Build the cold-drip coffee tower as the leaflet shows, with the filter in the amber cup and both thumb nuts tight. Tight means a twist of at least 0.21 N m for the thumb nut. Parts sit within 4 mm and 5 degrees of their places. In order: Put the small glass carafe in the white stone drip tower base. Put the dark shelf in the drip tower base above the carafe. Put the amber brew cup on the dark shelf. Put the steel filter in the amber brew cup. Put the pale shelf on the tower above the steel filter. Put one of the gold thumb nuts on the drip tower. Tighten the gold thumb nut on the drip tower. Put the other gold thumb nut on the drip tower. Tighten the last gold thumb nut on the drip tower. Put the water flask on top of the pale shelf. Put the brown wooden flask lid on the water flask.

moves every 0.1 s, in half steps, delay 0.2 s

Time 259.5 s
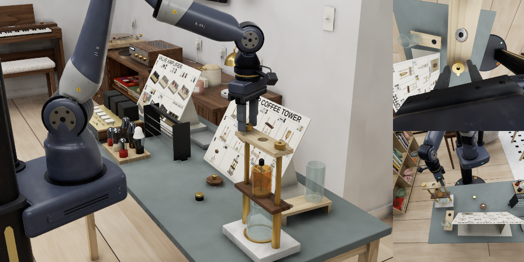C521 R533614542500600499442499419042e457517543

R500500500500438500500
R498500502500438500500
R498500500500438500500
R500498500500438500500
R500498500500440500500
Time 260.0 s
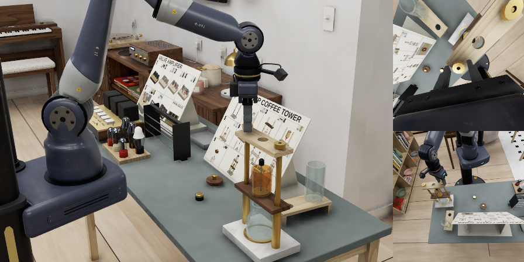C521 R533614542501600499497499400042e457517543

R500500500500438500500
R500500498500454500500
R500500498500480500500
hold
hold
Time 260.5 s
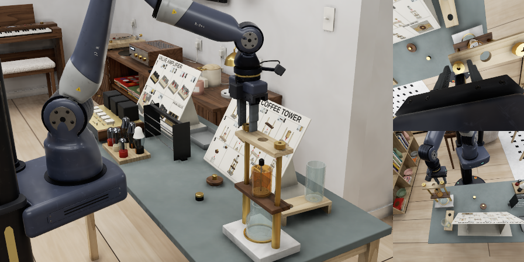C521 R533614542501600499548499412042e457517542

hold
R498498500
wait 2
R500500500500500500496
hold
R498498500500500500496
R498498500
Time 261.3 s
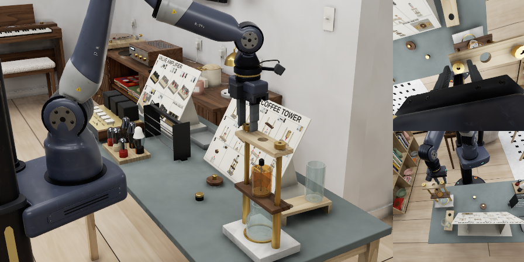C521 R533614542501600499550499413038e457517542

R498500500500500500496
R500500498
R500500498500500500496
hold
R500498500500500500496
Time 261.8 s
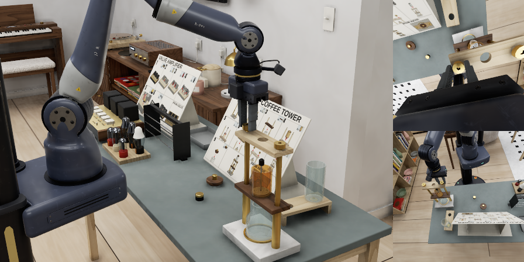C521 R533614542501600499550499413030e457517542

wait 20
R498498498500508500500
R498500498500536500500
R498500498500564500500
R498500498500578500500
R498500498500580500500
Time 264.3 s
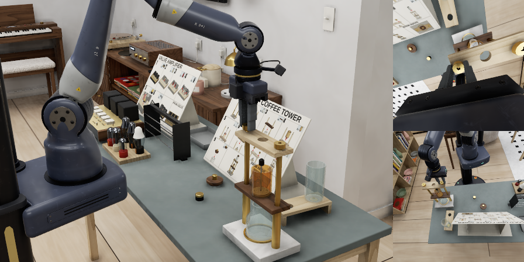C521 R533614542501600499540499408027e457517542

R498500500500580500500
R498500500500578500500
R498500500500580500500
R498500498500580500500
R498500498500580500500
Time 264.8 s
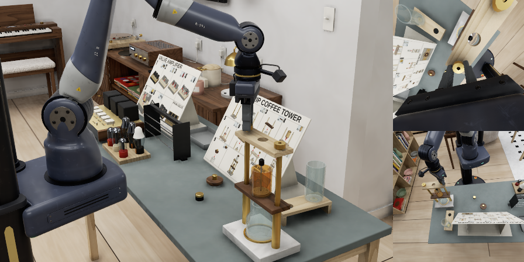C521 R533614542500600499468499405027e457517543

R498500498500582500500
R498498500500580500500
R498498500500580500500
R498498500500580500500
R498498500500578498500
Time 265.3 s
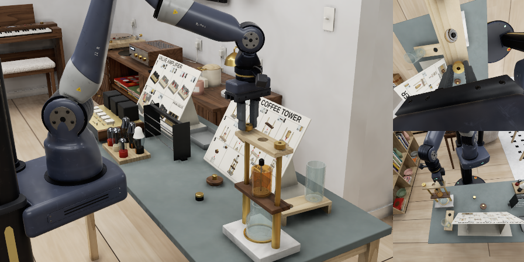C521 R533614542499600499412499453027e457517543

R500498500500580498500
R500498500500580500500
R500498500500580500500
R500498500500580498500
R500498500500580498500
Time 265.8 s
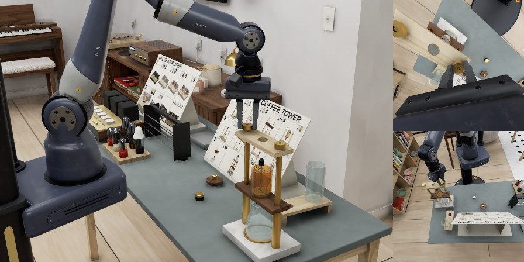C521 R532614542499600500403499525027e457518543

R500498500500580500500
R500498500500574500500
R500498500500544498500
hold
hold
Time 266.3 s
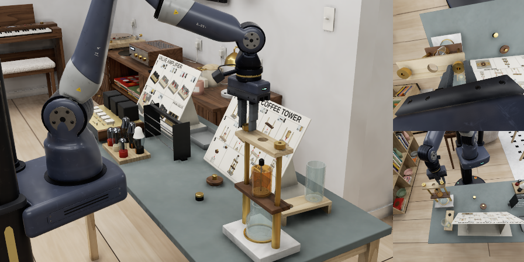C521 R532614542499600500445499583027e458518542

R500500500500500500515
hold
R498500500
hold
hold
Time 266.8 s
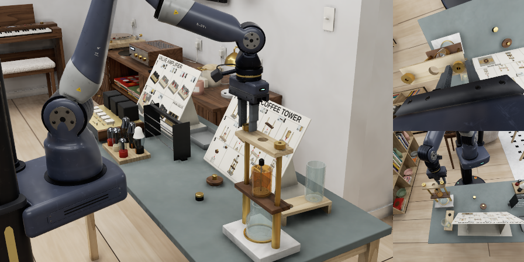C521 R532614542499600500450500587039e458518542

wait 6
R500498500500494500500
R500498500500472500500
R498500498500450500500
R498500498500440500500
R500498500500438500500
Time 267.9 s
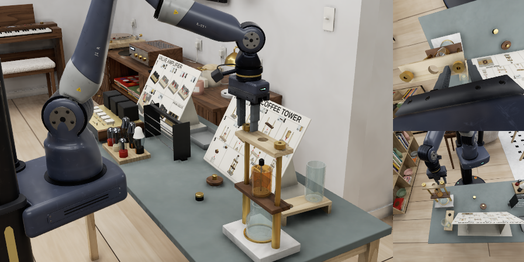C521 R532614542499600500443500582042e457518542

R500498500500438500500
R498500500500438500500
R498500500500438500500
R498498500500438500500
R500498500500438500500
